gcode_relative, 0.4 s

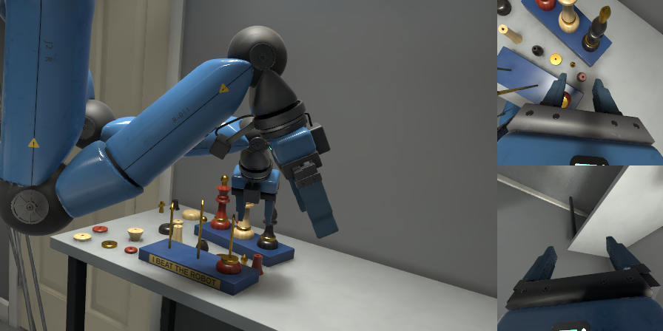R 376 -358 281, 41 -20 -89, 49 87 3, 94. L 565 21 142, 33 33 -88, 70 -72 0, 50. Base. Camera -95 -835 467, 58 79 -19, 81 -57 10

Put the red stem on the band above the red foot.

T2 G91 G1 X22.2 Y4.4 Z-55.0 A-0.1 B-0.3 C7.0 S50.5
